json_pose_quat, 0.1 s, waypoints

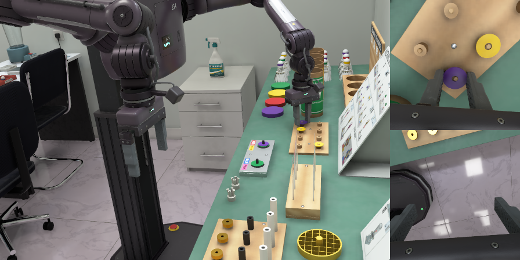R 322 -516 234, 0 0 -100, 0 -100 0, 110. L 496 223 27, 0 0 -100, -72 -70 0, 32. Camera 771 -1191 618, -41 83 -38, 91 40 -11
{"right": {"position": [0.322, -0.516, 0.234], "rotation": [0.001, -1.000, 0.000, 0.001], "gripper": 0.110}, "left": {"position": [0.496, 0.223, 0.027], "rotation": [0.000, -0.921, 0.390, 0.001], "gripper": 0.032}}

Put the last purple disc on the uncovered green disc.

{"right": {"position": [0.321, -0.516, 0.234]}, "left": {"position": [0.496, 0.215, 0.052], "rotation": [-0.001, -0.920, 0.393, 0.001], "gripper": 0.023}}
